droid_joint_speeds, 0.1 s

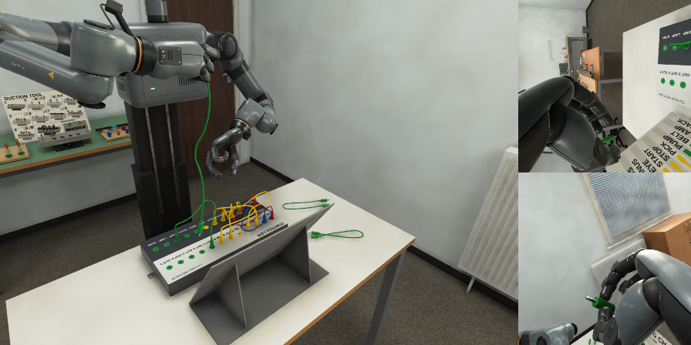R joints 84 88 -90 104 2 55 148, 488 -97 649, -53 71 -46, 74 66 17, 0, tips 18 34 107, 25 57 108, 6 45 65, -13 42 58. L joints 1 40 -28 121 -111 51 77, 408 4 327, 67 -32 -67, 43 90 0, 25, tips 17 -26 124, 25 -68 125, 6 -67 124, -13 -41 67. Torso joints 900. Base. Camera 1104 -448 763, -68 57 -46, 63 77 2

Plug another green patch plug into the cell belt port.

[0.09, -0.28, 0.01, -0.10, -0.07, -0.08, 0.09, 1.00, 0.000, 0.000, 0.000, 0.000, 0.000, 0.000, 0.000, 0.000, 0.000, 0.000, 0.000, 0.000, 0.00, 0.00, 0.00, 0.00, 0.00, 0.00, 0.00, 0.74, 0.000, 0.000, 0.000, 0.000, 0.000, 0.000, 0.000, 0.000, 0.000, 0.000, 0.000, 0.000, 0.000, 0.000, 0.000, 0.00]
